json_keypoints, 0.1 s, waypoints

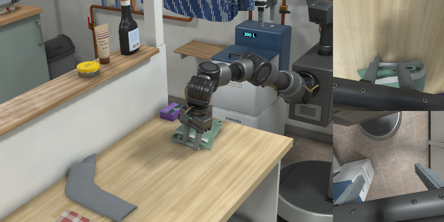R 312 51 207, 0 0 -100, 0 100 0, 110. L 200 883 20, 18 4 -98, 97 -18 17, 37. Camera -604 2133 879, 52 -73 -44, -82 -57 -4
{"right": {"points": [312.4, 50.8, 326.9, 312.5, -14.2, 206.9, 312.4, 115.8, 206.9]}, "left": {"points": [178.7, 878.8, 138.2, 227.7, 878.2, 25.0, 172.3, 888.7, 15.5]}}

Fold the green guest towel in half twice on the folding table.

{"right": {"points": [312.4, 50.7, 326.9, 312.5, -14.3, 207.0, 312.4, 115.7, 206.9]}, "left": {"points": [178.2, 879.8, 135.9, 230.9, 871.0, 24.0, 172.2, 890.4, 12.5]}}
